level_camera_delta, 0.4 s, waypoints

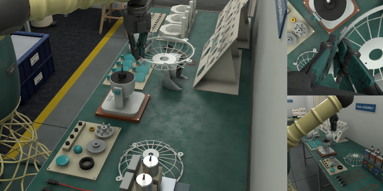R -24 574 1082, 0 100 0, 94 0 35, 6. Base. Camera 844, 0 57 82, 100 1 0

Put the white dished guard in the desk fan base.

R345499539501525500494
